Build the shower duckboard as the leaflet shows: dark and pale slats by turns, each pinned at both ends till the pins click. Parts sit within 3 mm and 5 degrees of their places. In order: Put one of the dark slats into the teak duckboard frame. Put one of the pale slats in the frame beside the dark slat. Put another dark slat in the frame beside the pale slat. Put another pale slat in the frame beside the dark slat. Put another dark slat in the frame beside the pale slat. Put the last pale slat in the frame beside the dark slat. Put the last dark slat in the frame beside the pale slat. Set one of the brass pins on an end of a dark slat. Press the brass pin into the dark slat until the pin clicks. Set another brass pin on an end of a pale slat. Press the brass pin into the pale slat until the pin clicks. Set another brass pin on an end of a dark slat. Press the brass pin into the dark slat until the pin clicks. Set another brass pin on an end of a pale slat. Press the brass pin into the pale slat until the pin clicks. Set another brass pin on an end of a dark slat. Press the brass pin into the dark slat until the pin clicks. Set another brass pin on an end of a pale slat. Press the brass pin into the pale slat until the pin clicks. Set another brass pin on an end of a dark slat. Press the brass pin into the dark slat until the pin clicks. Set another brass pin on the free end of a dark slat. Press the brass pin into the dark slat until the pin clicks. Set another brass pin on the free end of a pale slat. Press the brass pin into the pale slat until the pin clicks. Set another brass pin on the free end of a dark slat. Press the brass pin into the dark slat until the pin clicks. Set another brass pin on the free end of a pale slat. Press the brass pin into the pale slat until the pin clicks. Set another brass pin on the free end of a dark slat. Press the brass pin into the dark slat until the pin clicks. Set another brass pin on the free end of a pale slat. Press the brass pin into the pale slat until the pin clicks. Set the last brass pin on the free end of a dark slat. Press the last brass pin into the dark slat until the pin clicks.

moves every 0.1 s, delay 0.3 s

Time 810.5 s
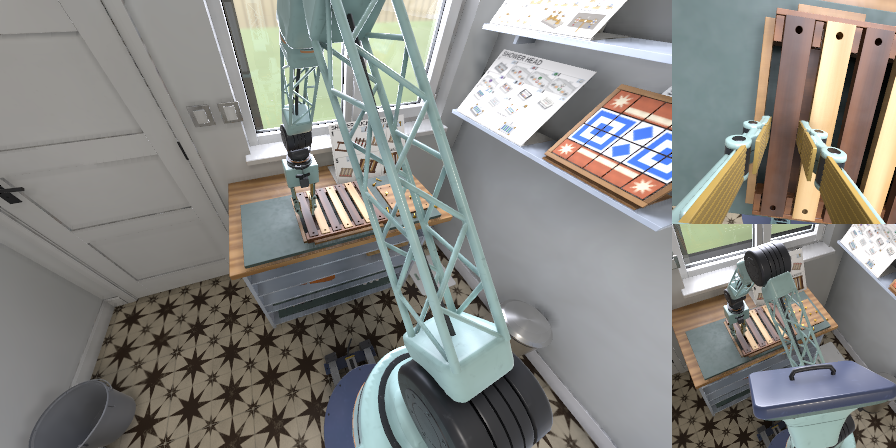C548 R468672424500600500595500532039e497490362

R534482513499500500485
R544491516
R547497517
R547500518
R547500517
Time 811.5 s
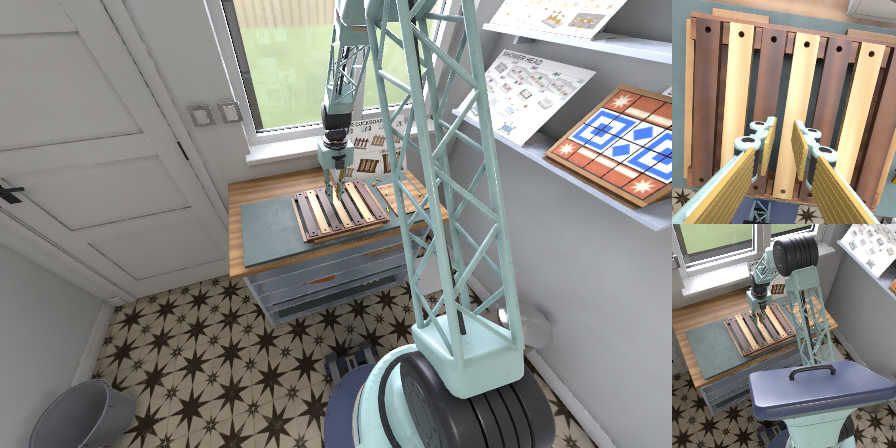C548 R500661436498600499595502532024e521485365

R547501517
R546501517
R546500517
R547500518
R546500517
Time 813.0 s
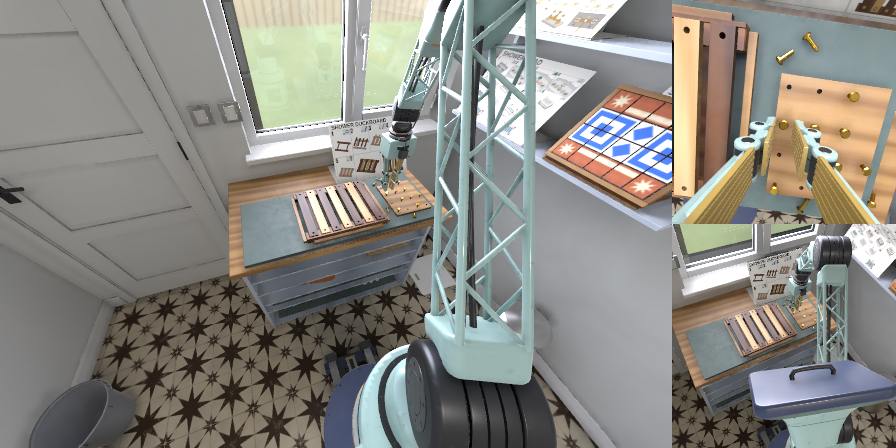C548 R564664459499600499595501532024e557495377

R500516500
R500512500
R500508500
R500506500
R500503500
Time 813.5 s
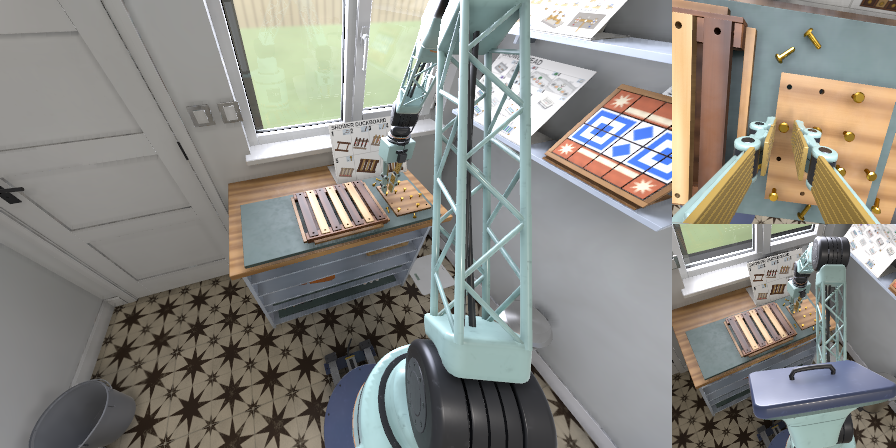C548 R563669459500600499595501532024e557498379

hold
R500500500
R500500500500500500476
hold
hold
hold
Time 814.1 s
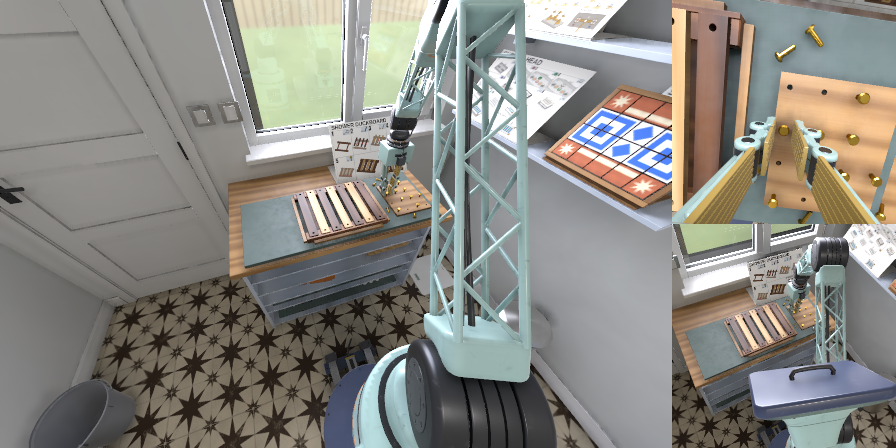C548 R563672459500600500595500532024e557499381

hold
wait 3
R500493500
R499486500
R495476499
R489471500
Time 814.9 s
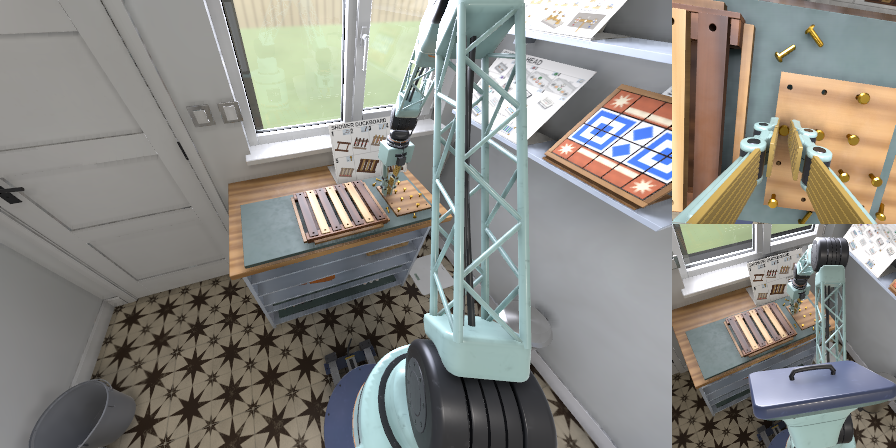C548 R563672459500600500595500532014e557499381

R474475499
R459484500
R450494499
R449499499
R449501499
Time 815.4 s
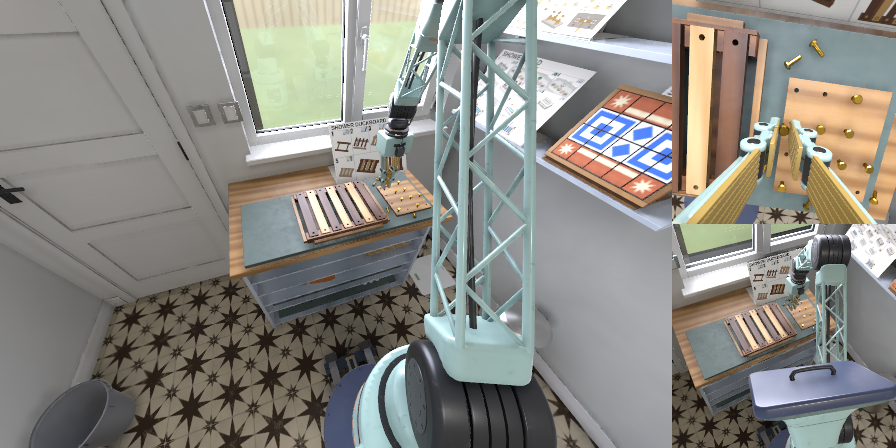C548 R558660459499600500595500532014e553492375

R449500498
R450500498
R450500499
R450500499
R449500498
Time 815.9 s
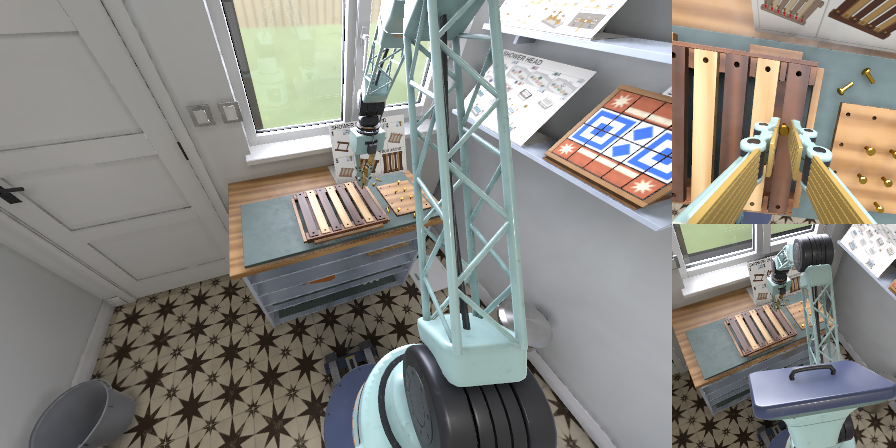C548 R530658458501600500595499532014e536491374

R449501499
R449501499
R450500499
R450499499
R450500498
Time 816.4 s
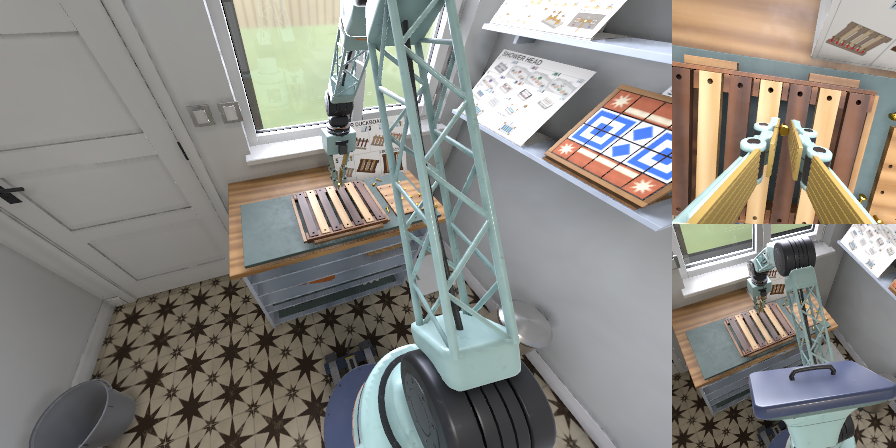C548 R502658457501600499595499532014e520494373

R450501499
R452501499
R456501499
R466504499
R477507499
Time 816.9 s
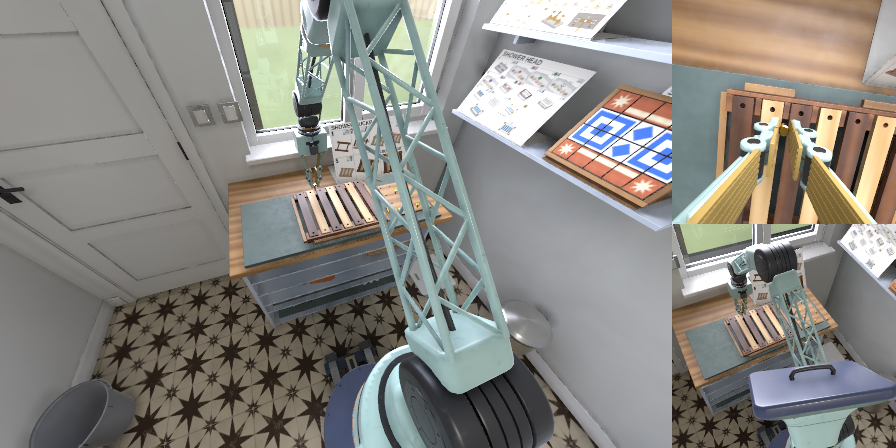C548 R474658457501600499595499532014e504498372

R489506500
hold
hold
hold
hold
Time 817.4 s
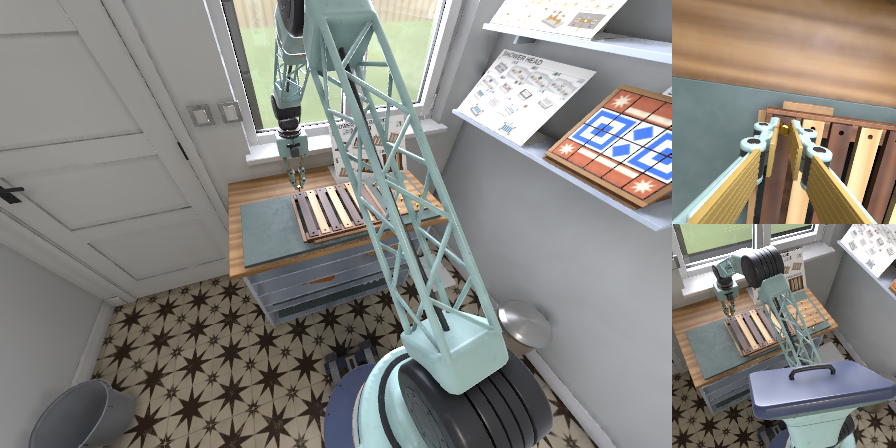C548 R458661456501600499595499532014e494502372

R500503498
R501507495
R501508496
R501506499
R500506500
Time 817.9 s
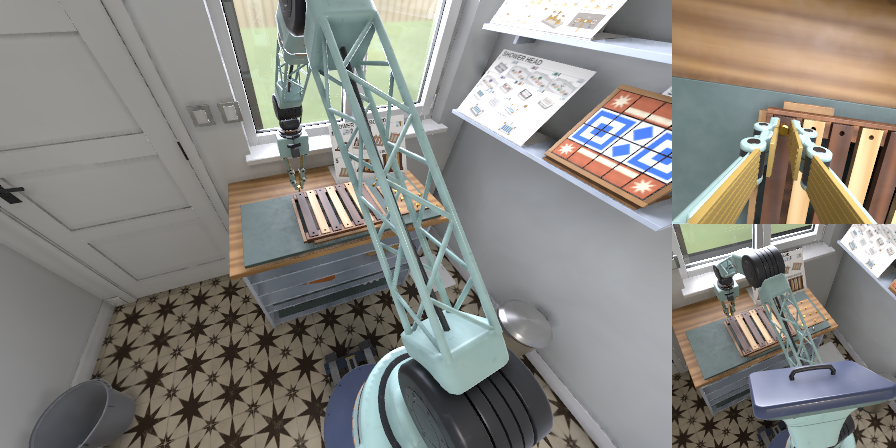C548 R458661456500600499595501532014e495502372

R500507500
R500507500
R500506500
R500504500
hold
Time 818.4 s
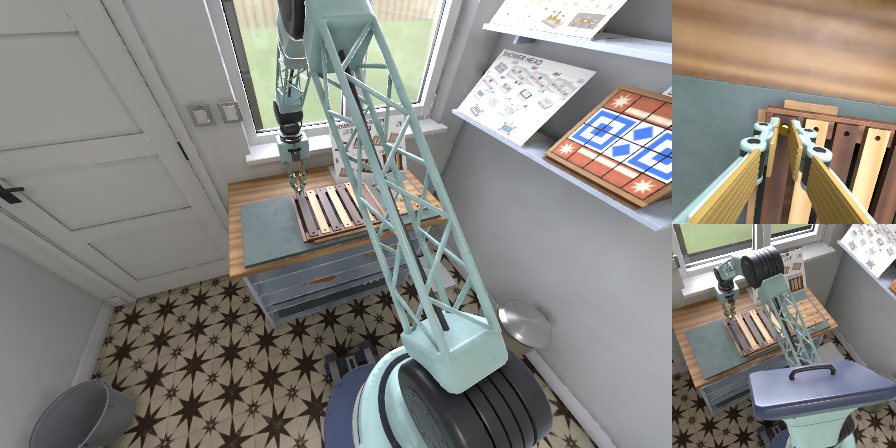C548 R458665455500600499595500532014e494504373

hold
R500501500500500500510
hold
hold
hold
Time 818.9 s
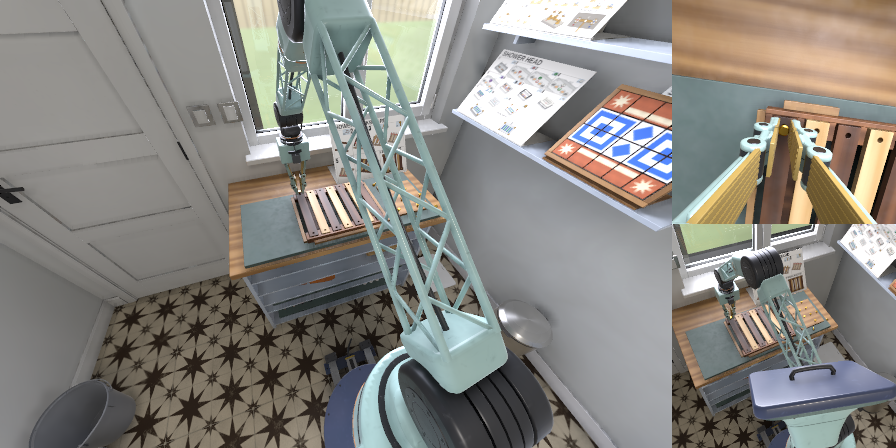C548 R458666455500600500595500532014e494504374

R501496500
R503490501
R507489502
R512494504
R511501504
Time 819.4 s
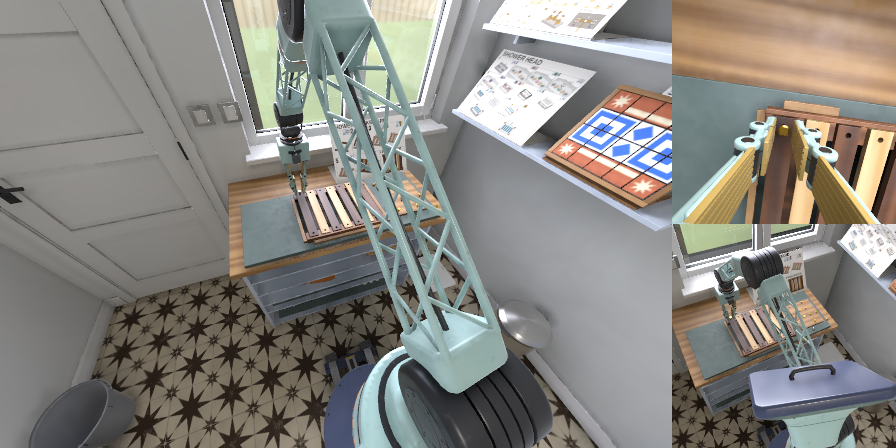C548 R458666455500600500595500532024e494504374

R505505502
R501508501
R500509500
R500510500
R500511500
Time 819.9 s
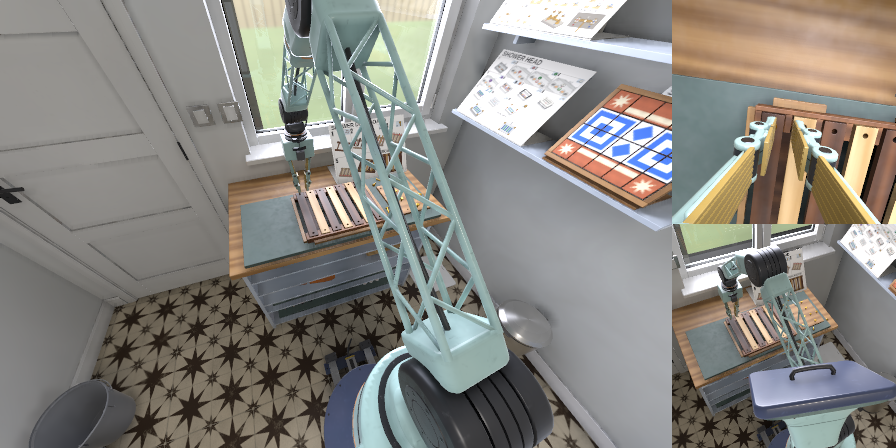C548 R462664456499600499595501532024e497503374

R501512500
R501515500
R501514500
hold
hold
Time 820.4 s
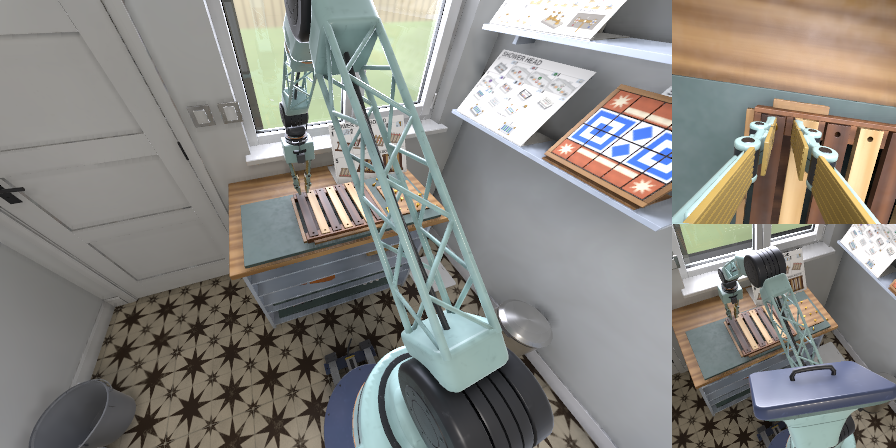C548 R462667457499600500595501532024e497505376

R503495500
R509483498
R523477494
R538482491
R546492490
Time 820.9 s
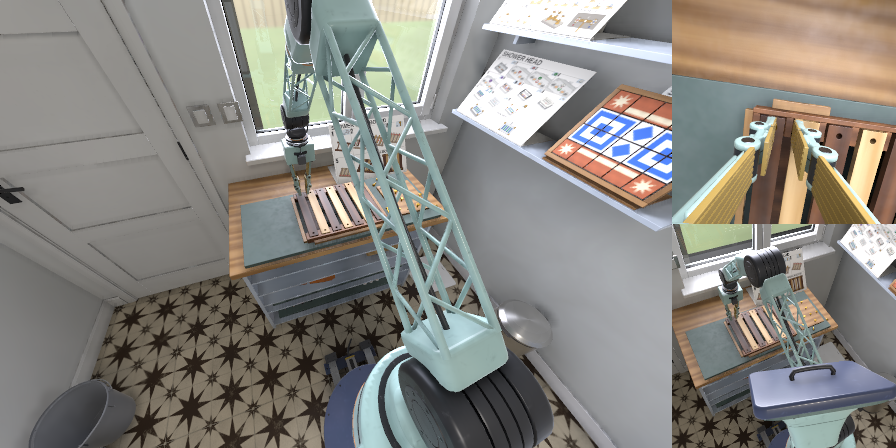C548 R463668456499600499595501532024e497505375

R548497489
R549500488
R549500489
R549500489
R549500488
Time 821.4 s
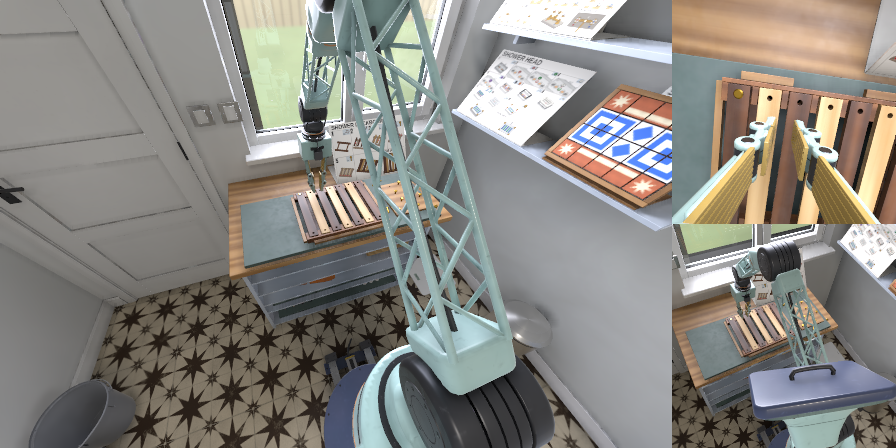C548 R483661452499600500595501532024e509494371

R549499488
R548500489
R548500489
R548500489
R549500488
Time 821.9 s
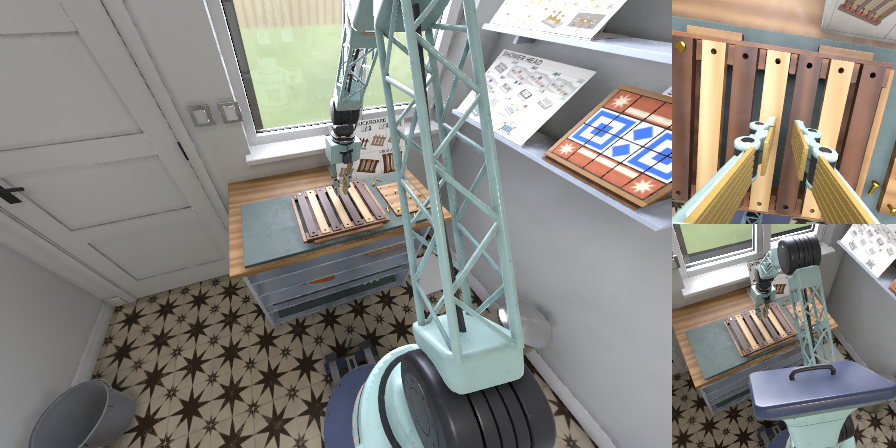C548 R507661446498600500595501532024e525487368

R549500489
R549500489
R548500488
R548500488
R548499489
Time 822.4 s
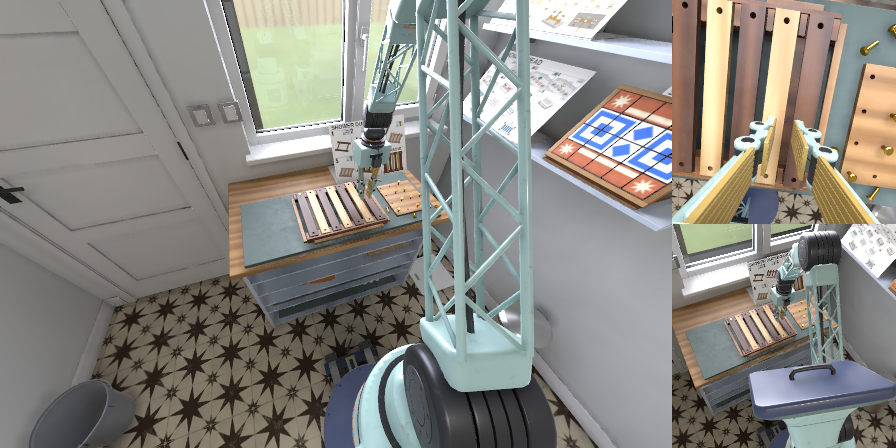C548 R537661439498600500595501532024e542483366

R546501490
R541503491
R530508493
R519511495
R509509498
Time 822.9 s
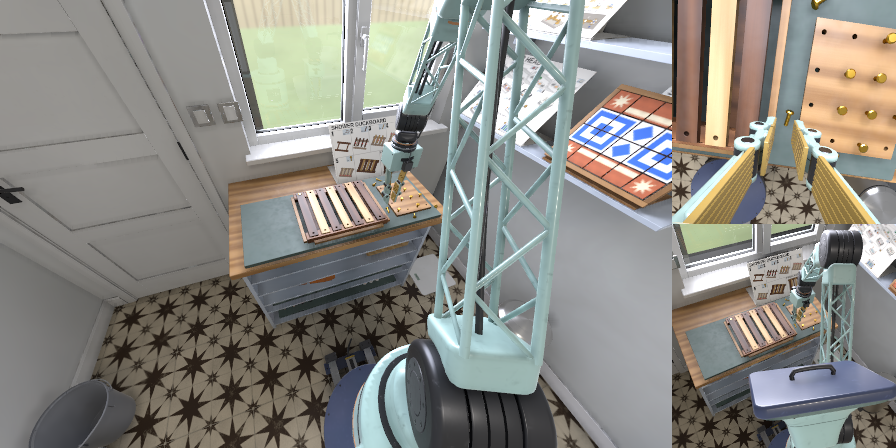C548 R563661432498600500595502532024e558481363

hold
hold
hold
R500507500
R500514500
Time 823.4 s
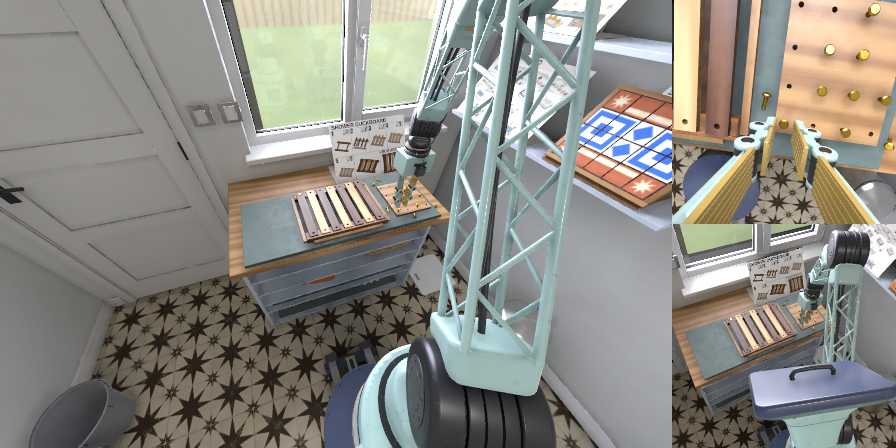C548 R573665430499600500595501532024e564483364

R500515500
R500512500
R500509500
R500507500
hold
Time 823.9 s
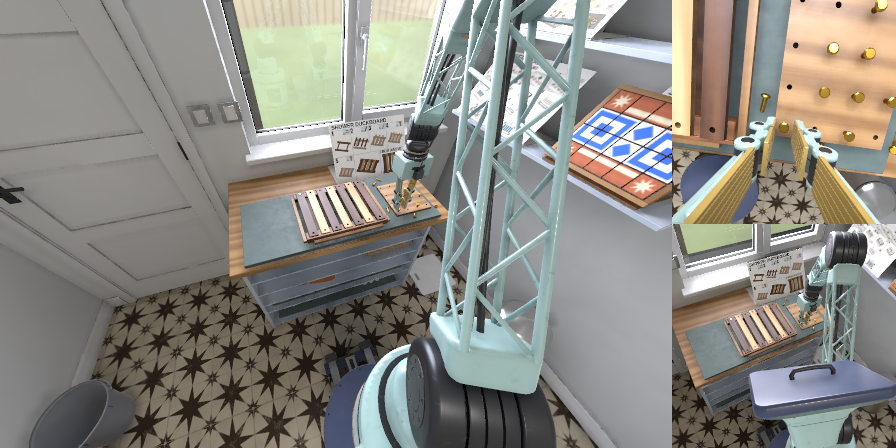C548 R573669430500600499595501532024e564485367

hold
R500500500
R500500500500501500475
hold
hold
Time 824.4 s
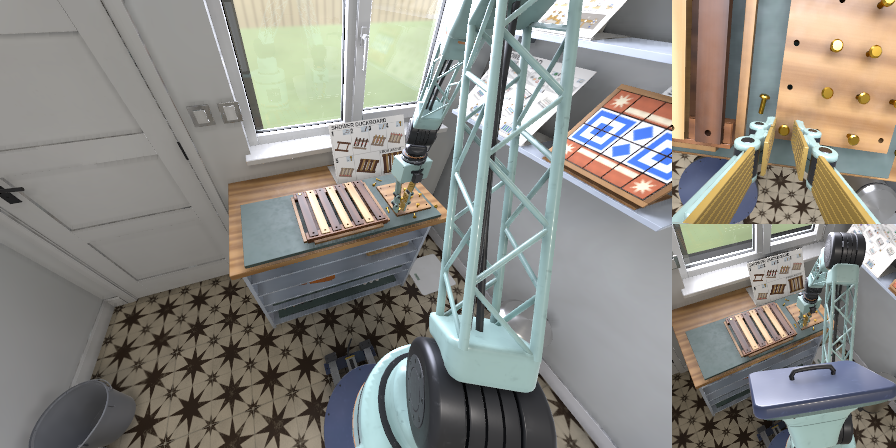C548 R573672430500600500595500532024e564487369

hold
hold
hold
R500493500
R499486500
R495475501
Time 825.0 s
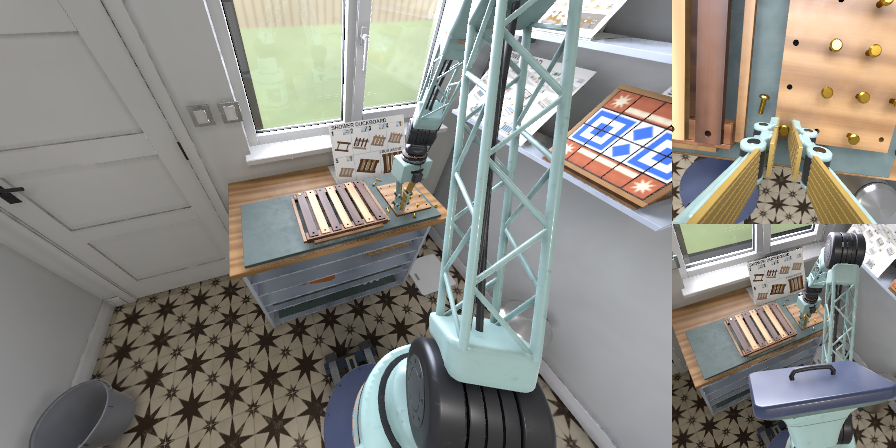C548 R573672430500600500595500531014e564487369

R488471504
R474475507
R460486512
R452495515
R450499515
